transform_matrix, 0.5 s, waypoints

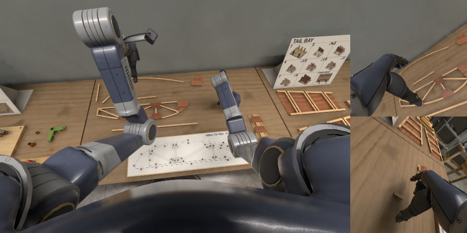R 487 -373 43, 0 0 -100, -25 -97 0, 71, tips 15 -12 123, 15 106 124, 6 44 74, -10 40 66, -21 39 60. L 506 106 353, 0 0 -100, -100 0 0, 96, tips 15 12 123, 21 -106 124, 4 -106 125, -13 -107 122, -28 -104 102. Base. Head -6 63. Camera 97 -7 716, 45 -4 -89, -10 -100 0
right matrix: 0.969 -0.248 0.004 0.487 -0.248 -0.969 -0.005 -0.373 0.005 0.004 -1.000 0.043; gripper: 0.071; thumb: 0.015 -0.012 0.123; index: 0.015 0.106 0.124; middle: 0.006 0.044 0.074; ring: -0.010 0.040 0.066; little: -0.021 0.039 0.060
left matrix: 0.000 -1.000 -0.002 0.506 -1.000 0.000 0.002 0.106 -0.002 0.002 -1.000 0.353; gripper: 0.096; thumb: 0.015 0.012 0.123; index: 0.021 -0.106 0.124; middle: 0.004 -0.106 0.125; ring: -0.013 -0.107 0.122; little: -0.028 -0.104 0.102
base: 0.000 0.000 0.000
head: -0.099 1.099

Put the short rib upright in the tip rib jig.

right matrix: 0.969 -0.248 0.004 0.487 -0.248 -0.969 -0.005 -0.372 0.005 0.004 -1.000 0.028; gripper: 0.035; thumb: 0.015 0.014 0.125; index: 0.015 0.080 0.126; middle: 0.007 0.044 0.073; ring: -0.010 0.041 0.066
